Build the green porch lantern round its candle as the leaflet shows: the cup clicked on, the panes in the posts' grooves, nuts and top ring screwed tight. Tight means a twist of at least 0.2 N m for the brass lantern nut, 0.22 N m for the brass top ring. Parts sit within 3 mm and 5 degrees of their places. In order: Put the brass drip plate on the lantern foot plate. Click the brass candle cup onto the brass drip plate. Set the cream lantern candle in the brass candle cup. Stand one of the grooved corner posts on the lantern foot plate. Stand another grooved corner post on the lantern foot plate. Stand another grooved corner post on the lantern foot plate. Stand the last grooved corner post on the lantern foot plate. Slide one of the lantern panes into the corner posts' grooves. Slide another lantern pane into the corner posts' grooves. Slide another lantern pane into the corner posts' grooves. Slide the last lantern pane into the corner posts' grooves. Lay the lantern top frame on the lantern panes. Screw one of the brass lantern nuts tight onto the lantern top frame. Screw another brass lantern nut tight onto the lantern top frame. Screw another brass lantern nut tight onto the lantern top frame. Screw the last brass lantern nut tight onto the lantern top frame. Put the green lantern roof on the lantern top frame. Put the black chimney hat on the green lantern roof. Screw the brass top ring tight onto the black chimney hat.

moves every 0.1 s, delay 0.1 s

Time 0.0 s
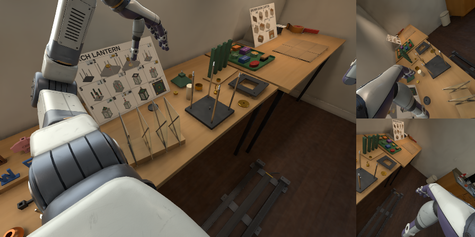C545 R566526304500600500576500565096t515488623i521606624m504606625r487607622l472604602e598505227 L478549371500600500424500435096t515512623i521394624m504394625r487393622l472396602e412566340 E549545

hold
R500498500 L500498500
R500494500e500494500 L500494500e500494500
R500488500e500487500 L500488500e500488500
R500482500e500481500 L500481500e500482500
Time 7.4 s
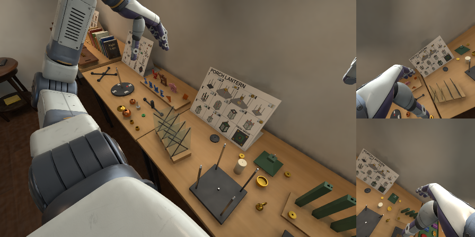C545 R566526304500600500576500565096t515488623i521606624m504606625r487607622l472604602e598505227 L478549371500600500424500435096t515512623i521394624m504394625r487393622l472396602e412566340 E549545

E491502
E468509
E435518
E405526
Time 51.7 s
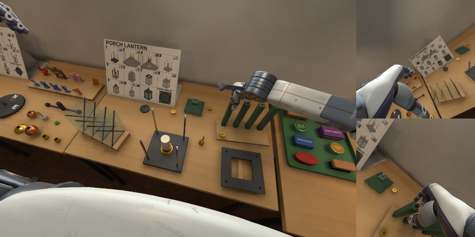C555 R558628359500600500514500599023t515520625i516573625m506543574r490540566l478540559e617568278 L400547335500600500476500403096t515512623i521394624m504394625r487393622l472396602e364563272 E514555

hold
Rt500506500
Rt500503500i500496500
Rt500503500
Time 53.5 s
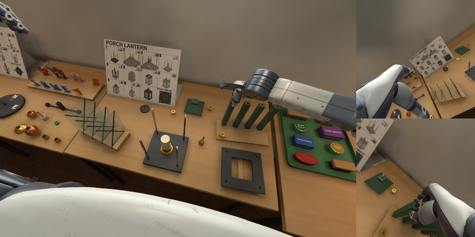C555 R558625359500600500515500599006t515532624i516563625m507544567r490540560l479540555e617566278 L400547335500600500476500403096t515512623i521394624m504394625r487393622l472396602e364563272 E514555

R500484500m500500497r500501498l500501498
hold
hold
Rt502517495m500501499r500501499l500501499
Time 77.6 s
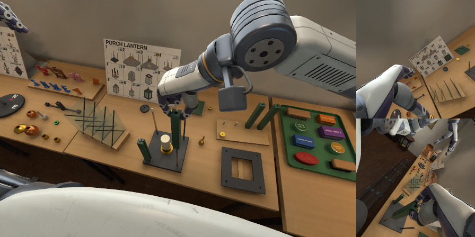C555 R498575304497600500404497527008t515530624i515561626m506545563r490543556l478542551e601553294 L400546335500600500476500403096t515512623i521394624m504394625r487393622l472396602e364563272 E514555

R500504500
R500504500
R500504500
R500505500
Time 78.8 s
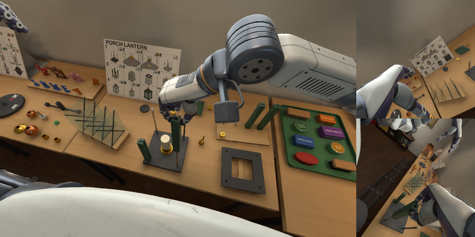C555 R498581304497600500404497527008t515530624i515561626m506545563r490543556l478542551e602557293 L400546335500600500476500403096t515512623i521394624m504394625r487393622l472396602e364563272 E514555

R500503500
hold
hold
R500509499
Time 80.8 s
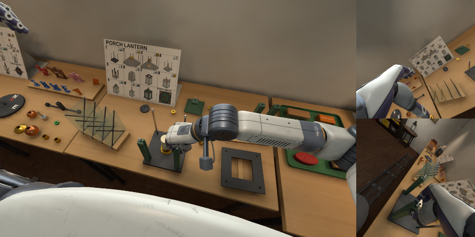C555 R498626304497600500404497527008t515530624i515562626m506545563r490543556l478542551e604583284 L400546335500600500476500403096t515512623i521394624m504394625r487393622l472396602e364563272 E514555

hold
hold
hold
R500500500
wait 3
Rt501513497i502488496
Rt500504499i500496499
Rt500499500i500501500
Rt500497500i500503500
Rt500495500i500506500m500500501
Rt501490500i500511500m500501503r500500503l500499501
Rt501494500i500508500m500499506r500499504l501498505
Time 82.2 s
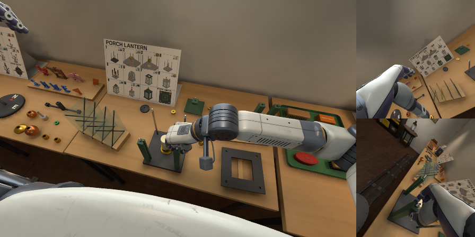C555 R498626304497600500404497527015t515526624i515567626m506545564r490543556l478542551e604583284 L400546335500600500476500403096t515512623i521394624m504394625r487393622l472396602e364563272 E514555

Rt500497500i500504500m500498508r500498507l500498504
Rm500498507l501499506
Rr500500503
R500499500m500500502r500500502l501500504
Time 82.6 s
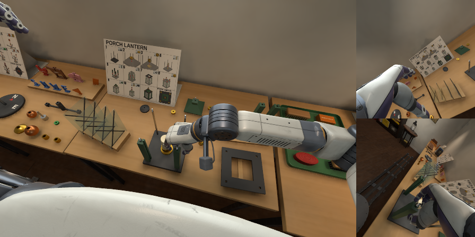C555 R498626304497600500404497527022t515521624i515573626m506543571r490541562l478540556e604583284 L400546335500600500476500403096t515512623i521394624m504394625r487393622l472396602e364563272 E514555

R500493500m500500502r500500502l500500502
R500485500
R500473500r500499501
R503467502500501499500t500499500r500499501
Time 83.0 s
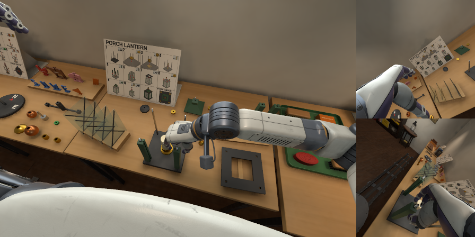C555 R498623304497600500404497527022t515521624i515573626m506543574r490541565l478539559e604581285 L400546335500600500476500403096t515512623i521394624m504394625r487393622l472396602e364563272 E514555

R517474511500508499500
R532489520499514500500
R541497525500518500500
R542499525500519500500
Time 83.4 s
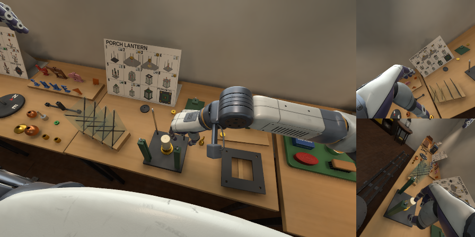C555 R507613310497600500408497540022t515520624i515573626m506543574r490540566l478539559e612575281 L400547335500600500476500403096t515512623i521394624m504394625r487393622l472396602e365563272 E514555

R542500524500519499500
R541500524500519499500
R541501524500519499500
R541501523500519499500
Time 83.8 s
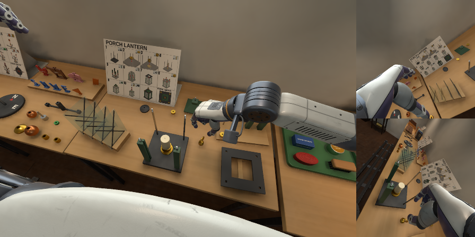C555 R522613318498600500420498561022t515520624i515573626m506543574r490540566l478539559e619574273 L400546335500600500476500403096t515512623i521394624m504394625r487393622l472396602e364563272 E514555

R542501523500519499500e515493481
R541501523500519499500e514492483
R541501523500519499500
R541502523500519500500
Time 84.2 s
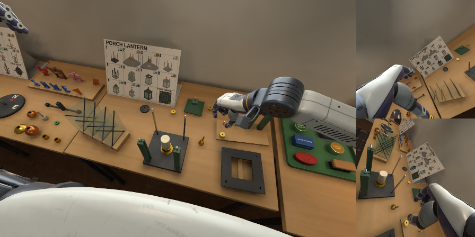C555 R539614328499600501440499580022t515520624i515573626m506543574r490540566l478539559e625571265 L400547335500600500476500403096t515512623i521394624m504394625r487393622l472396602e364563272 E514555

R542502523500519500500
R542502523500519499500
R541501523500519499500
R541501523500519499500
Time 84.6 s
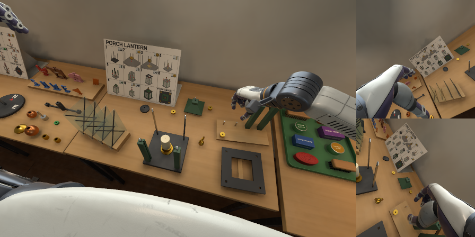C555 R557614338499600501464499593022t515520624i515573626m506543574r490540566l478539559e629570260 L400546335500600500476500403096t515512623i521394624m504394625r487393622l472396602e364563272 E514555

R542502523500519499500
R542503523500519499500
R541503523500518500500
R539504522500518500500e499498503
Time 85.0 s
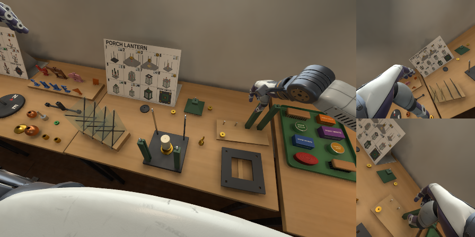C555 R574615347500600500491500600022t515520624i515573626m506543574r490540566l478539559e630570258 L400547335500600500476500403096t515512623i521394624m504394625r487393622l472396602e364563272 E514555

R530508518500514499500e499499503
R520510512500510499500
R510508505
hold
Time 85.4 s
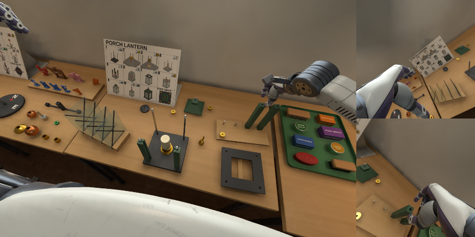C555 R587618354500600500511500599022t515520624i515573626m506543574r490540566l478539559e629570259 L400546335500600500476500403096t515512623i521394624m504394625r487393622l472396602e364563272 E514555

hold
hold
R499501500
R499506500500501500500
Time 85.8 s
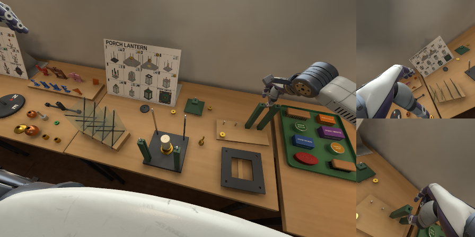C555 R588619355500600500512500599022t515520624i515573626m506543574r490540566l478539559e629571259 L400546335500600500476500403096t515512623i521394624m504394625r487393622l472396602e364563272 E514555

R500513500500502500500
R500518500
R500519500
R500515500
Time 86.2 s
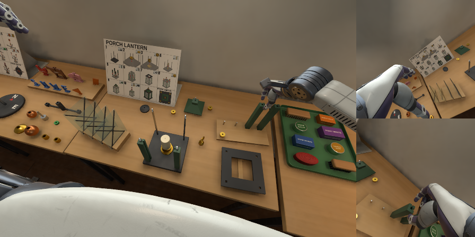C555 R588624355500600500514500599022t515520624i515573626m506543574r490540566l478539559e628573259 L400546335500600500476500403096t515512623i521394624m504394625r487393622l472396602e364563272 E514555

R500509500
hold
hold
R500500500
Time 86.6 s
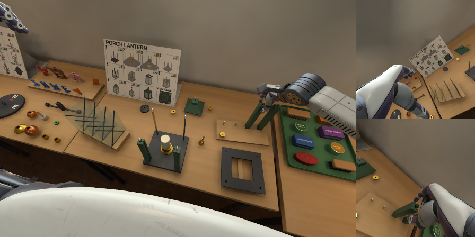C555 R588628355500600500514500599022t515520624i515573626m506543574r490540566l478539559e628574259 L400546335500600500476500403096t515512623i521394624m504394625r487393622l472396602e364563272 E514555

Rt500505500i500494500
hold
Rt500505500i500494500
Rt500504500i500493499
Rt500504500i500493500
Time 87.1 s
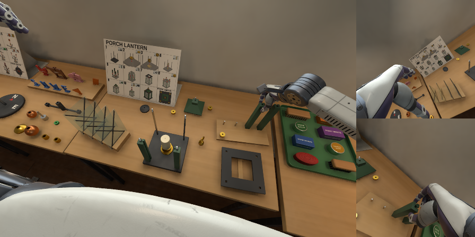C555 R588628355500600500514500599015t515525624i515568626m506543574r490540566l478539559e628574259 L400546335500600500476500403096t515512623i521394624m504394625r487393622l472396602e364563272 E514555

Rt500504500i500494500
Rt500504500i500495500
Rt500503499i500496498
Rt501510497i502490496m500500498r500501498l501500498
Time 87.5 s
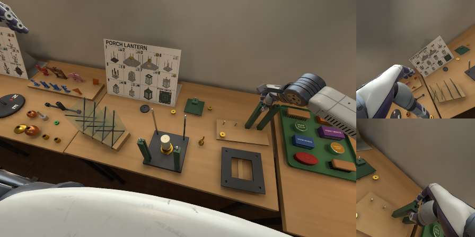C555 R588628355500600500514500599010t515528625i515562626m506543574r490540566l478539559e628574259 L400546335500600500476500403096t515512623i521394624m504394625r487393622l472396602e364563272 E514555

Rt502516495i503484494m500500497r500500497
Rt502517495l501500497
Ri502484494m500500497r500500497
R500497500m500500497r500500497l501500498
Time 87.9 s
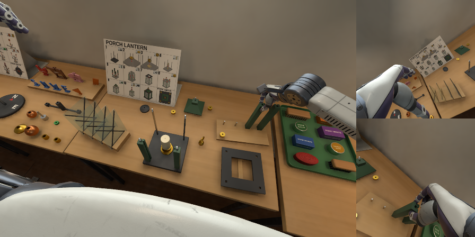C555 R588628355500600500514500599008t515529624i516560625m506543572r490540563l479539557e628574259 L400546335500600500476500403096t515512623i521394624m504394625r487393622l472396602e364563272 E514555

R500493500m500500497l500500498
R500483500m500500497r500500497l500500498
R500472500
R500472500t501517495m500500497r500501497l500501498
